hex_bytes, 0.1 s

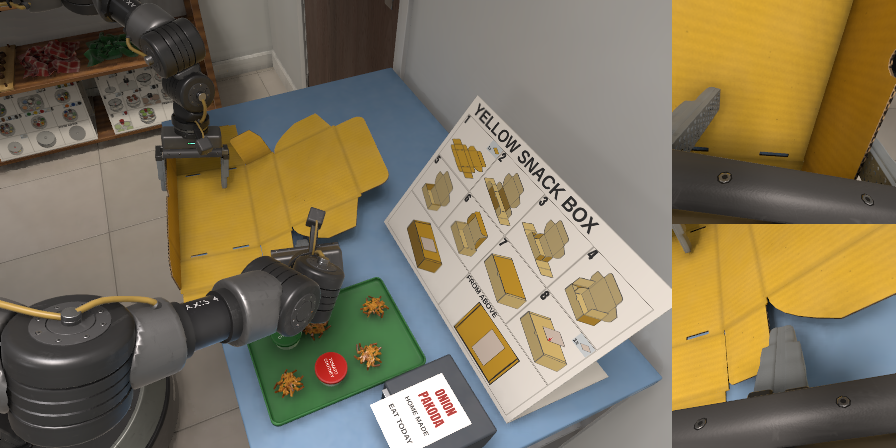R -61 677 509, -14 59 79, 99 1 16, 0. L -298 702 696, -13 97 -21, -95 -18 -24, 110. Base. Camera 1528, 0 77 64, 100 0 0

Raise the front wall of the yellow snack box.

7FA8068A18068447EFFED80080080080080080000E800800800
